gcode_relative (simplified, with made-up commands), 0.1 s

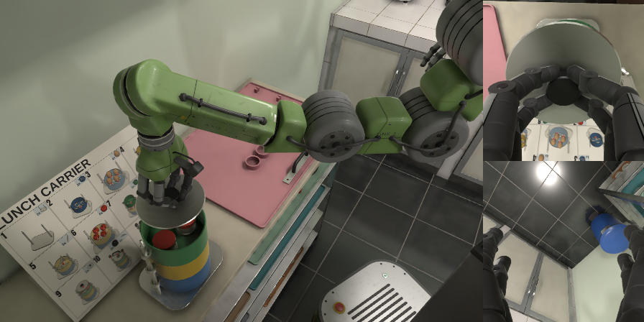R 409 -397 201, 0 0 -100, 42 91 0, 126, tips 18 -74 147, 18 74 147, -18 74 147, -18 -74 147. L 315 638 285, -1 -1 -100, -39 92 0, 6, tips 19 11 145, 18 -11 145, -18 -19 146, -18 19 146. Base. Camera -148 760 859, 59 -37 -72, -53 -85 0

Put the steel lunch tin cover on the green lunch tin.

T2 G91 G1 X-0.1 Y2.3 Z-8.8 A0.0 B0.0 C0.0 S0.0
